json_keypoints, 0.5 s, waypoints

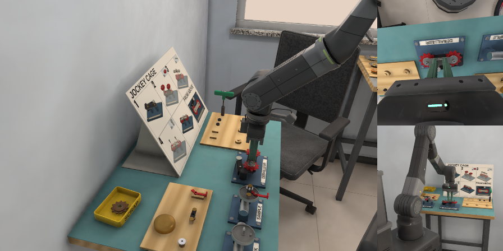R 514 59 64, 0 0 -100, -46 89 0, 13. Base. Camera 152 750 635, 57 -63 -53, -74 -68 1
{"arm": {"points": [514.3, 59.4, 184.5, 521.7, 45.0, 64.4, 506.5, 74.0, 64.5]}, "base": [0.0, 0.0, 0.000]}

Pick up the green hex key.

{"arm": {"points": [514.5, 59.2, 195.0, 524.9, 39.0, 75.0, 503.4, 79.3, 75.0]}, "base": [0.1, 0.0, 0.000]}
